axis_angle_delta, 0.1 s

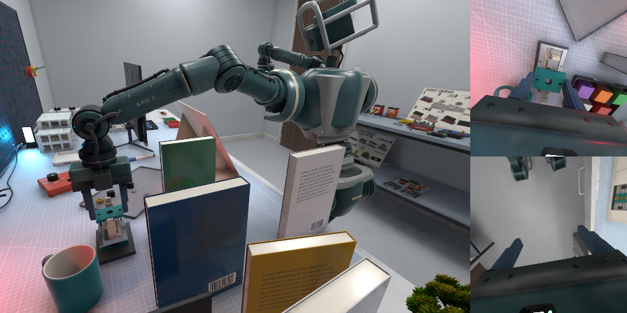R 416 15 289, 0 0 -100, 0 100 0, 110. L -59 779 101, 0 0 -100, -1 -100 0, 56. Base. Camera -589 766 432, 79 -48 -38, -50 -86 5

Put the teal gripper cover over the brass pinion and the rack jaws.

right position: 0.0 0.0 0.0
left position: 0.0 0.0 -0.6; gripper: 4.6
base: 0.0 0.0 0.0
